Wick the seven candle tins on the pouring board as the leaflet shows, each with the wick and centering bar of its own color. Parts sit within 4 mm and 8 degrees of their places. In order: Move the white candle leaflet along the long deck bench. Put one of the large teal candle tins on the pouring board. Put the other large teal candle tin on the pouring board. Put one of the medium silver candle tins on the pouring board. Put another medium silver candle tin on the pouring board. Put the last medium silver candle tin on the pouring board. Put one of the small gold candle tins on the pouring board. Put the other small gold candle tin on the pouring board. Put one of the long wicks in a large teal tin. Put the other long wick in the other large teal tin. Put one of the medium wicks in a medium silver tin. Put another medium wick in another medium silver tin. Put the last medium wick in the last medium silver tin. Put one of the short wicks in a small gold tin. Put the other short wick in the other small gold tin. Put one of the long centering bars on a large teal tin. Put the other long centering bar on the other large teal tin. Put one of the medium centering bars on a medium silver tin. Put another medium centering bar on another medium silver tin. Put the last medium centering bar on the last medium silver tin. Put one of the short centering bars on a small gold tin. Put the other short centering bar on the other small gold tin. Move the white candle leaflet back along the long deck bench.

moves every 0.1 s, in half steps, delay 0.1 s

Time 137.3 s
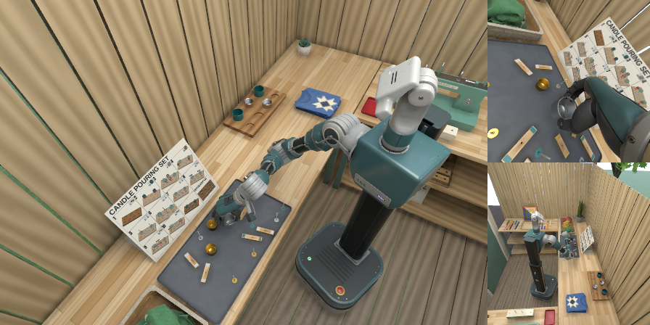C553 R467763387496600500400496494046t515514625i524575625m506575625r490542556l478542551e525752453

R527502616501504504500
R527502616
R525502617501502502500
R525502617501504504500
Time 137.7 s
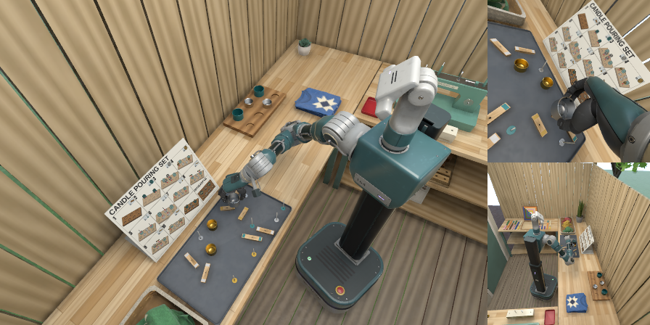C553 R472764410494600500400494496046t515514625i524575625m506575625r490542556l478542551e540747475

R527502616
R527502616503504503500
R525502617503504503500
R525502617501504504500
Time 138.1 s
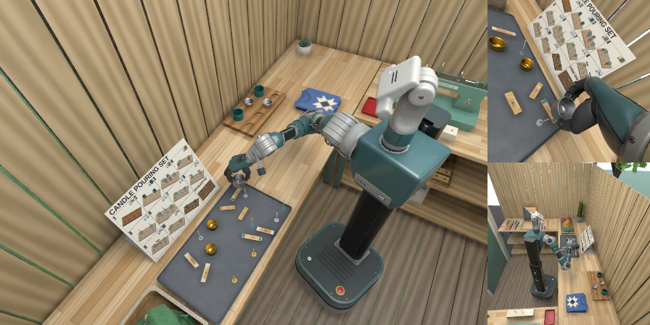C553 R477764433492600501400492497046t515514625i524575625m506575625r490542556l478542551e562742486

R527502616501504504500
R526502615501504504500e596484499
R525500613501504504500e582510474
R523502613e569524462
